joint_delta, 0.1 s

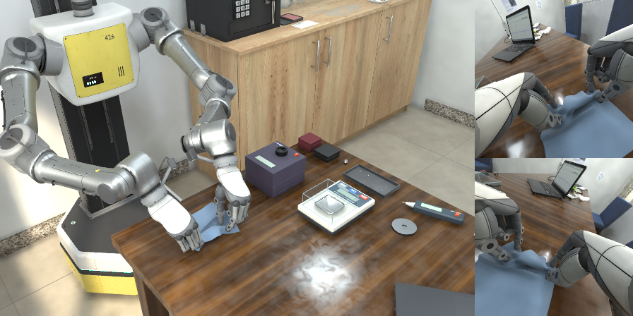R joints 63 35 -45 54 -119 55 -150, 826 -131 766, -2 28 -96, 100 0 -2, 2, tips 16 36 134, 17 63 134, 7 47 80, -11 44 71. L joints 65 15 -51 63 38 -63 61, 826 -30 766, -2 -28 -96, -100 0 3, 6, tips 16 -34 134, 17 -66 135, 7 -47 77, -11 -44 71. Torso joints 571. Camera 1547 -550 1555, -66 52 -55, 63 77 -3

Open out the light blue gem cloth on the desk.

R507488502469505492481507t500497500i499511502m500500500r500500500 L511490499465508516487507t499505500i498492500m499500502r500500500
